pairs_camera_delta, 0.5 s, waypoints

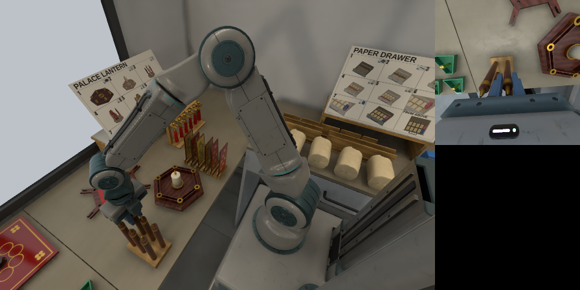R -251 219 610, -1 72 69, 50 -60 63, 19. Base. Camera 1525, 1 -72 -70

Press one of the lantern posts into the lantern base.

position x=+0 y=-1 z=-1 rotation rx=+0.1 ry=-0.1 rz=-0.1 grip=-19 | base forward=+0 left=+0 turn_left=+0.0
